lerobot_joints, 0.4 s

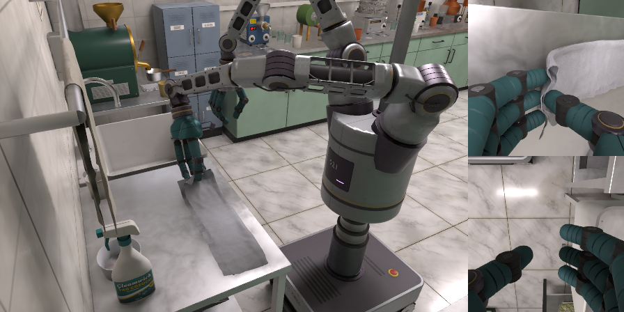R joints 5 16 -36 125 -13 30 -29, 417 -523 1015, 0 0 -100, 100 0 0, 40, tips 0 -35 232, 37 33 234, 0 33 234, -37 33 235. L joints -28 89 27 43 -63 95 -31, 702 -212 938, -1 49 -87, 0 87 49, 0, tips 0 11 230, 37 -9 233, 0 -17 235, -37 -13 233. Torso joints 177. Camera 1034 857 1695, -36 -78 -52, -91 42 0
{"right_j1.pos": 4.9, "right_j2.pos": 15.9, "right_j3.pos": -36.0, "right_j4.pos": 125.0, "right_j5.pos": -12.8, "right_j6.pos": 29.8, "right_j7.pos": -28.6, "right_grip.pos": 20, "right_thumb_x.pos": 0.0, "right_thumb_y.pos": -35.2, "right_thumb_z.pos": 231.6, "right_index_x.pos": 36.8, "right_index_y.pos": 32.9, "right_index_z.pos": 234.4, "right_middle_x.pos": 0.0, "right_middle_y.pos": 33.0, "right_middle_z.pos": 234.3, "right_ring_x.pos": -36.8, "right_ring_y.pos": 32.6, "right_ring_z.pos": 234.5, "left_j1.pos": -28.0, "left_j2.pos": 89.3, "left_j3.pos": 27.0, "left_j4.pos": 42.7, "left_j5.pos": -62.9, "left_j6.pos": 95.1, "left_j7.pos": -30.6, "left_grip.pos": 0, "left_thumb_x.pos": 0.0, "left_thumb_y.pos": 10.9, "left_thumb_z.pos": 230.4, "left_index_x.pos": 36.8, "left_index_y.pos": -9.4, "left_index_z.pos": 232.6, "left_middle_x.pos": 0.0, "left_middle_y.pos": -17.1, "left_middle_z.pos": 235.3, "left_ring_x.pos": -36.8, "left_ring_y.pos": -13.3, "left_ring_z.pos": 232.7, "t1.pos": 176.6}

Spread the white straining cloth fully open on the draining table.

{"right_j1.pos": 4.9, "right_j2.pos": 16.0, "right_j3.pos": -36.0, "right_j4.pos": 124.9, "right_j5.pos": -12.8, "right_j6.pos": 30.0, "right_j7.pos": -28.5, "right_grip.pos": 20, "right_thumb_x.pos": 0.0, "right_thumb_y.pos": -36.1, "right_thumb_z.pos": 231.5, "right_index_x.pos": 36.9, "right_index_y.pos": 32.9, "right_index_z.pos": 234.3, "right_middle_x.pos": 0.0, "right_middle_y.pos": 32.4, "right_middle_z.pos": 234.0, "right_ring_x.pos": -36.9, "right_ring_y.pos": 32.9, "right_ring_z.pos": 234.3, "left_j1.pos": -29.3, "left_j2.pos": 93.0, "left_j3.pos": 26.0, "left_j4.pos": 38.4, "left_j5.pos": -63.3, "left_j6.pos": 94.2, "left_j7.pos": -32.0, "left_grip.pos": 0, "left_thumb_x.pos": 0.0, "left_thumb_y.pos": 4.8, "left_thumb_z.pos": 227.7, "left_index_x.pos": 36.9, "left_index_y.pos": -9.8, "left_index_z.pos": 232.4, "left_middle_x.pos": 0.0, "left_middle_y.pos": -9.5, "left_middle_z.pos": 232.9, "left_ring_x.pos": -36.9, "left_ring_y.pos": -13.6, "left_ring_z.pos": 232.4, "t1.pos": 176.6}
